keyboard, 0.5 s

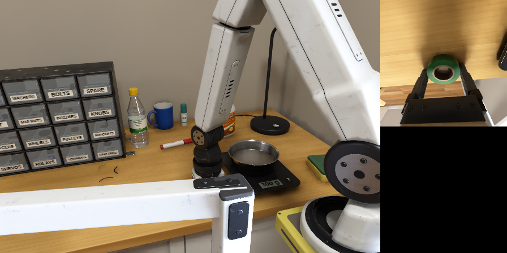R 29 438 498, 0 100 0, 97 0 24, 61. Camera 455, -2 42 91, 100 4 0

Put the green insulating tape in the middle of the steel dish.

> d1 r20 x6
